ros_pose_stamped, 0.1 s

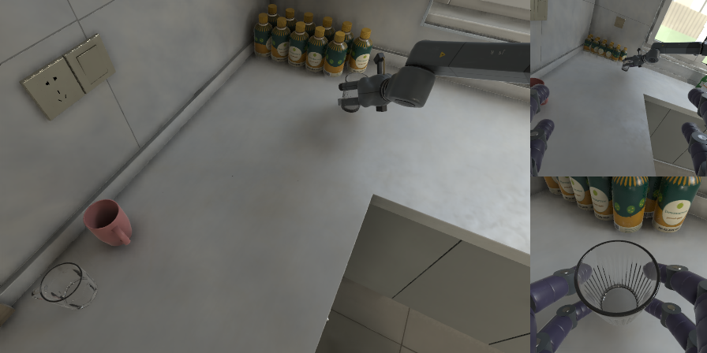R 539 -874 73, 53 -58 -62, -74 -68 0, 58, tips 22 -39 176, 22 38 176, -22 37 176, -22 -38 176. L 615 88 319, 2 -98 -22, -95 -8 30, 151, tips 22 88 176, 22 -88 176, -22 -88 176, -22 88 176. Camera 429 -50 686, 27 -53 -80, -89 -46 0
right_pose: {position: {x: 0.5386, y: -0.8743, z: 0.0733}, orientation: {x: 0.824, y: -0.363, z: 0.400, w: 0.174}}
right_gripper: {position: 0.0583}
right_thumb: {thumb_x: 0.0223, thumb_y: -0.0393, thumb_z: 0.1756}
right_index: {index_x: 0.0221, index_y: 0.0382, index_z: 0.1756}
right_middle: {middle_x: -0.0221, middle_y: 0.0372, middle_z: 0.1756}
right_ring: {ring_x: -0.0221, ring_y: -0.0384, ring_z: 0.1760}
left_pose: {position: {x: 0.6149, y: 0.0877, z: 0.3193}, orientation: {x: 0.635, y: -0.453, z: 0.372, w: 0.504}}
left_gripper: {position: 0.1513}
left_thumb: {thumb_x: 0.0221, thumb_y: 0.0876, thumb_z: 0.1759}
left_index: {index_x: 0.0221, index_y: -0.0877, index_z: 0.1758}
left_middle: {middle_x: -0.0221, middle_y: -0.0877, middle_z: 0.1758}
left_ring: {ring_x: -0.0221, ring_y: 0.0877, ring_z: 0.1758}

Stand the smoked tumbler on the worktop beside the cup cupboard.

right_pose: {position: {x: 0.5388, y: -0.8745, z: 0.0980}, orientation: {x: 0.823, y: -0.363, z: 0.401, w: 0.175}}
right_gripper: {position: 0.0438}
right_thumb: {thumb_x: 0.0222, thumb_y: -0.0301, thumb_z: 0.1742}
right_index: {index_x: 0.0221, index_y: 0.0222, index_z: 0.1726}
right_middle: {middle_x: -0.0221, middle_y: 0.0213, middle_z: 0.1724}
right_ring: {ring_x: -0.0221, ring_y: -0.0215, ring_z: 0.1724}
left_pose: {position: {x: 0.6142, y: 0.0884, z: 0.3198}, orientation: {x: 0.634, y: -0.453, z: 0.372, w: 0.504}}
